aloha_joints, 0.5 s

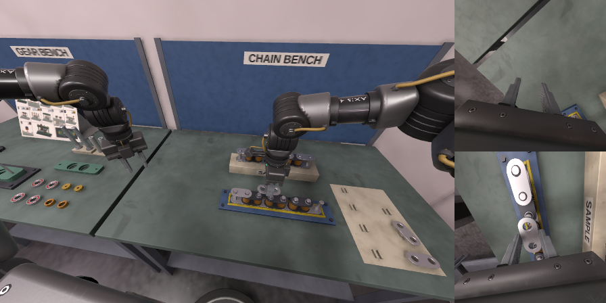R joints 110 7 -110 101 -70 22 90, 475 -62 115, -9 -2 -100, 100 4 -9, 36. L joints 135 55 -131 121 -76 19 12, 431 405 171, 0 0 -100, 68 -73 0, 39. Torso joints 709. Base. Camera 133 18 563, 74 15 -66, 20 -98 0
[2.357, 0.967, -2.289, 2.105, -1.326, 0.336, 0.201, 0.36, 1.925, 0.125, -1.915, 1.756, -1.230, 0.379, 1.579, 0.32, 0.709, 0.000, 0.000, 0.000]

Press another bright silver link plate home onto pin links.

[2.358, 0.967, -2.289, 2.105, -1.327, 0.338, 0.200, 0.36, 1.891, 0.109, -1.931, 1.741, -1.208, 0.351, 1.581, 0.01, 0.708, 0.000, 0.000, 0.000]
